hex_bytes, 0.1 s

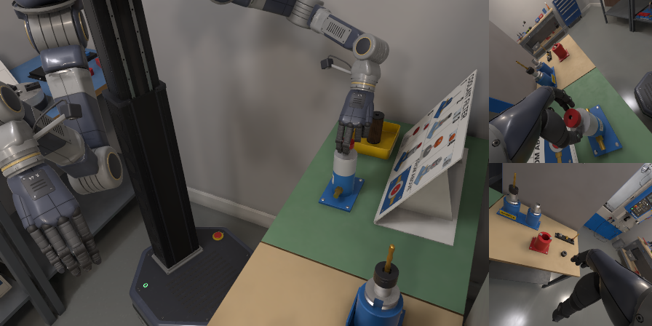R -311 508 457, 0 100 0, 65 0 -76, 96, tips 15 -12 123, 21 106 124, 4 106 125, -13 107 122, -28 104 102. L 218 662 884, 0 100 1, 40 -1 91, 47, tips 15 -16 125, 24 -78 125, 6 -77 125, -10 -41 63, -22 -40 56. Base. Camera 838, -5 63 78, 100 7 0

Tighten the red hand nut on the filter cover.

8008008008008008000008008008008008008008008008008008008008008008008008008008067FA5D983580080080080080080080080080080180480F800800800800800800
